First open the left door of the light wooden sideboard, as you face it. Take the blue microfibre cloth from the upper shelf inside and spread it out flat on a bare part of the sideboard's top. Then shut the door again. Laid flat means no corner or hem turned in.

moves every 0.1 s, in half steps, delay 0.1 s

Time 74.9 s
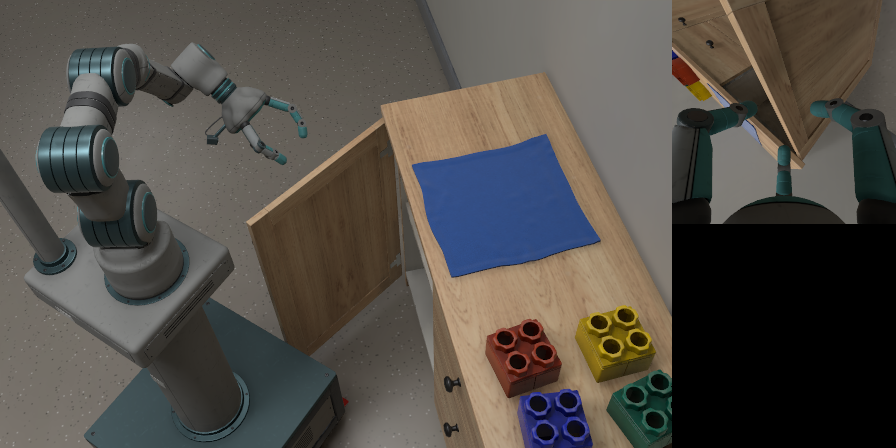C552 R430835566565566462515537592084t500448679i545526679m455526679e369719510

R501590498501500502500
R503578497e505530535
R503556497
R501534498
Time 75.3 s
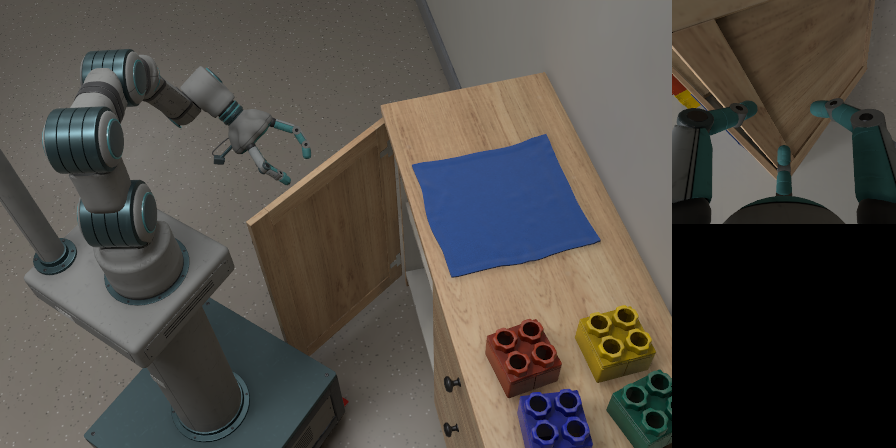C552 R430853565565566462516537591084t500448679i545526679m455526679e370727518

R500516500
hold
hold
R501498498
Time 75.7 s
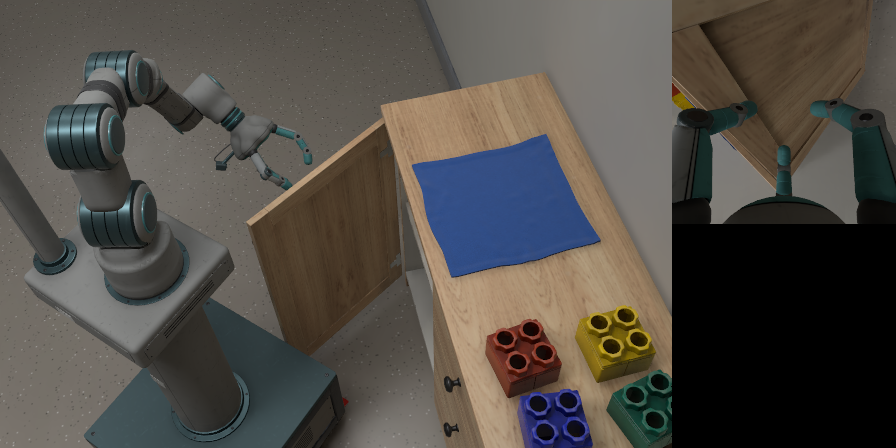C552 R430854565564567463515537592084t500448679i545526679m455526679e370728519

R509500482500496500500
R521500464500494500500
R527500458500492500500e512472480
R528498458500492500500
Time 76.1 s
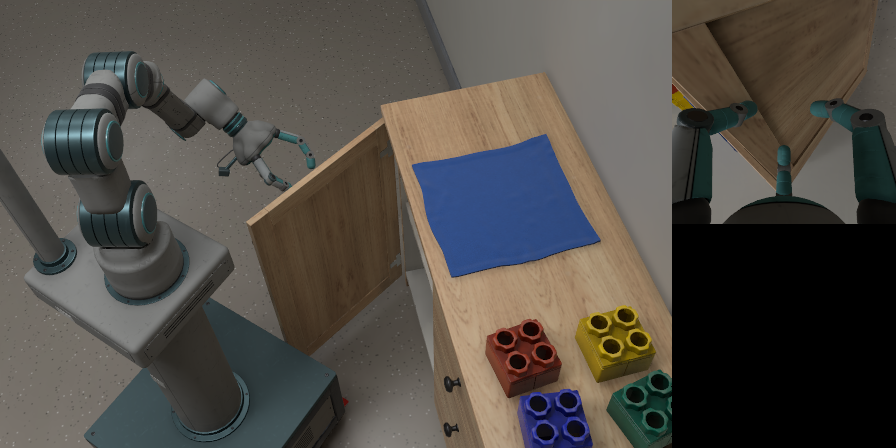C552 R435854558566567466510537592083t500449678i545526679m455526679e372724515

R533500455500492500500
R535500456500492500500e515478475
R542498456500490500500e518474480
R549498452500488500500e522478473
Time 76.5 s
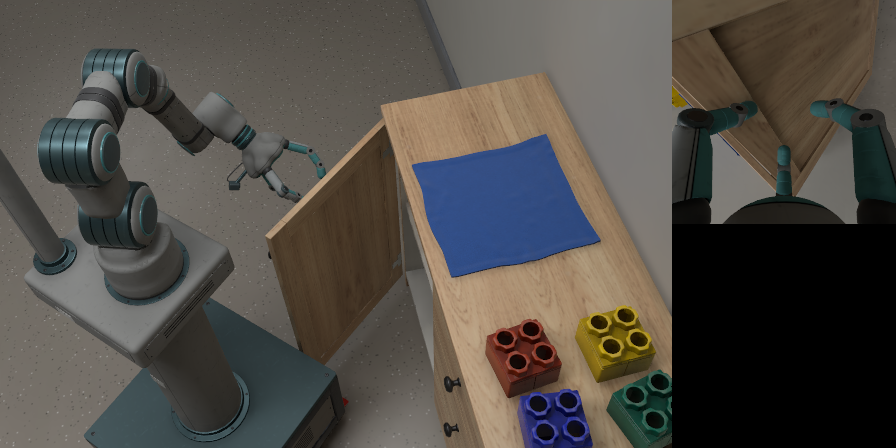C552 R442854550568567470505537593083t500448679i545526679m455526679e375719510

R556500449501488498500e526482468
R560500450501488498500e529482473
R560500457500488500500e529484473
R561498461500488500500e527492470
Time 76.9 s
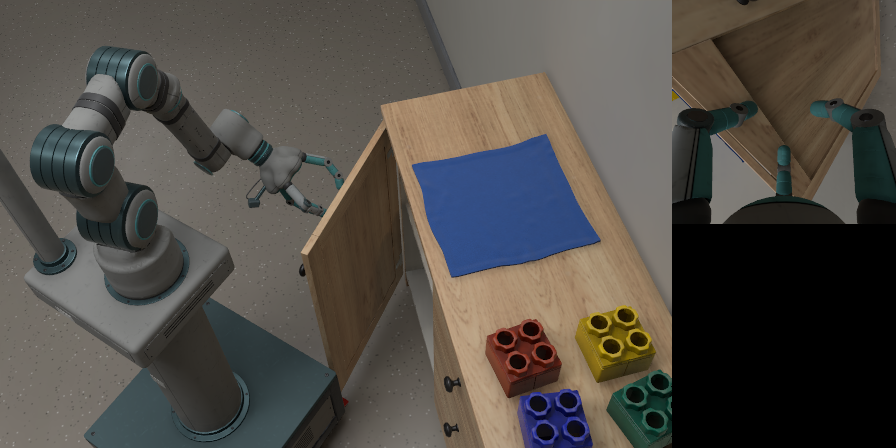C552 R455854539570567476497537593084t500448679i545526679m455526679e381715503

R561498467501488498500e529492477
R558500473501490498500e530492482
R552500477500490500500
R547498480500490500500
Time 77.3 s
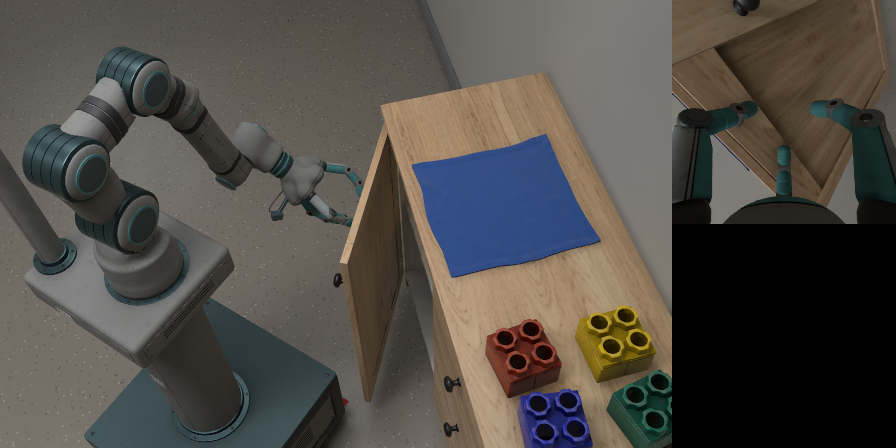C552 R469854532572567482488537592084t500448679i545526679m456526679e387714498

R546498484501490498500
R543500487501492498500e522502488
R540498491501492498500e526496495
R538498492500492500500
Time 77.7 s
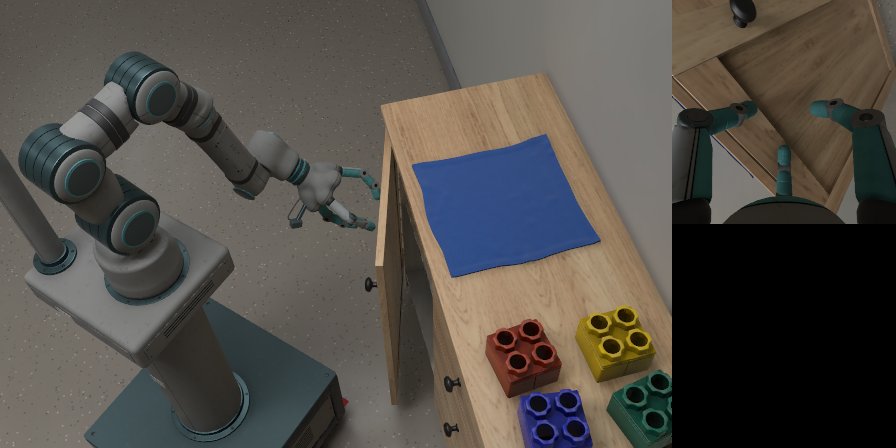C552 R478854530573567486483537591084t500448679i545526679m456526679e392714495

R535500493500494500500
R535498495500494500500
R531500494500494500500
R528498496501494498500
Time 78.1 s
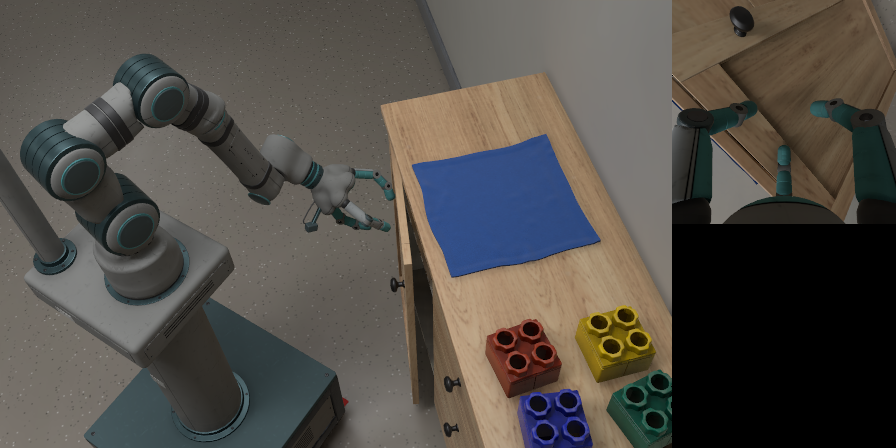C552 R485854529574567490479537590084t500448679i545526679m456526679e395714493

R523500498
R523500498502496501500
R519500499
R517498499500496500500
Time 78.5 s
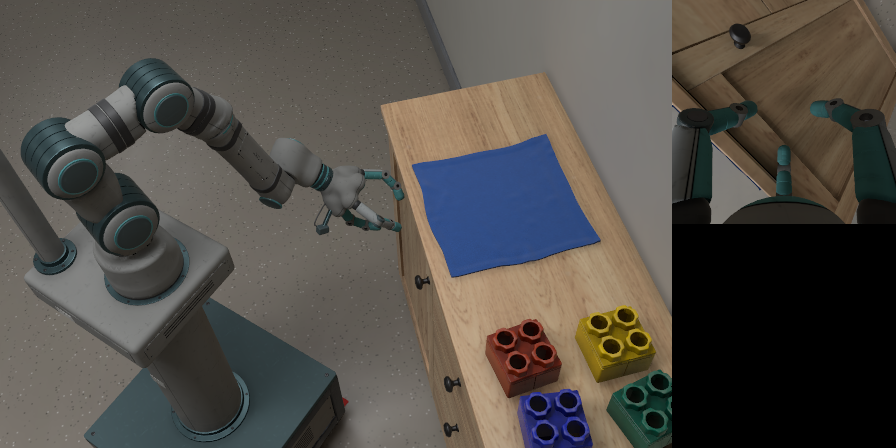C552 R490854529574567492476537590084t500448679i545526679m456526679e397716491

R512498501
R506498500
hold
hold
R500500500
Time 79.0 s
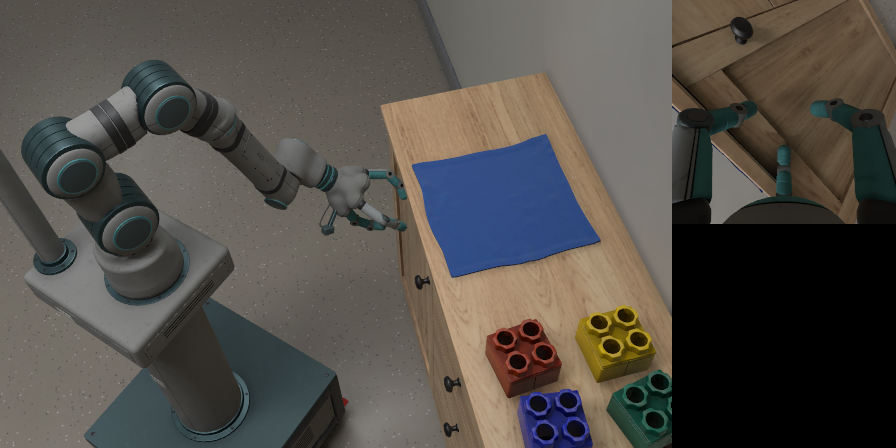C552 R492854529574567493475537589084t500448679i545526679m456526679e398716491

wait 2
R492496498
R482490497
R470480496
R460468493
R459448492
